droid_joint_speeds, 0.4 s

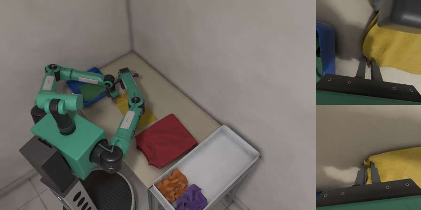R joints 81 -15 -97 37 -92 83 70, 682 140 13, -2 -6 -100, -30 -95 6, 13. L joints 81 43 -97 103 -97 77 -136, 562 186 13, -1 -6 -100, -30 -95 6, 14. Torso joints 606. Base. Camera -299 -758 1543, 52 33 -79, 54 -84 0

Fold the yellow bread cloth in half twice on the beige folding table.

[0.00, -0.03, -0.02, -0.05, 0.00, 0.06, -0.01, 0.95, -0.02, 0.01, 0.03, 0.00, 0.05, -0.03, -0.02, 0.94, 0.000, 0.000, 0.000, 0.000]
